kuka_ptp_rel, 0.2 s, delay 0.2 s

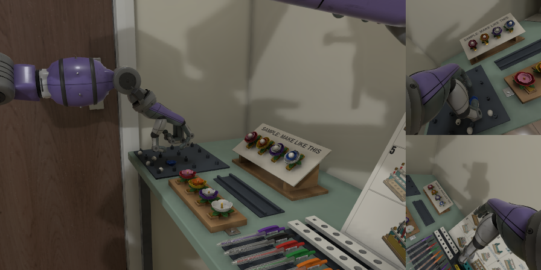R joints 89 44 -38 115 64 -102 35, 493 -163 372, 0 0 -100, 95 30 0, 96, tips 15 -12 123, 21 106 124, 4 106 125, -13 107 122. L joints 27 50 -13 96 53 -53 11, 487 335 42, -1 -15 -99, -100 7 0, 22, tips 16 -21 107, 17 -73 107, 6 -43 74, -10 -40 66. Torso joints 480. Base. Camera 83 -458 339, 51 82 -27, 85 -53 1

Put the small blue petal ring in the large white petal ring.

L: PTP_REL {A1 0.58, A2 -0.58, A3 -0.51, A4 -2.12, A5 1.26, A6 0.61, A7 -2.60}
